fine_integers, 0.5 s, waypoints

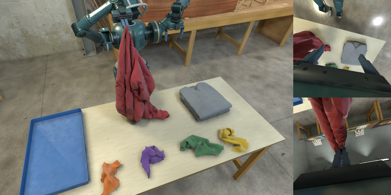R 503 -137 1530, 90 1 -43, -1 100 0, 4. L 337 247 1342, 0 0 -100, 0 100 0, 110. Base. Camera 1432 -355 1938, -67 24 -70, 34 94 0
50306,-13677,153039,-64,20193,31,406,33658,24660,134219,-15,31410,-1,11000,0,0,0

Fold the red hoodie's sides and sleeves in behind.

48659,-14227,165454,-63,17263,18,0,33615,24659,134218,-19,31409,4,11000,-5,-15,-1
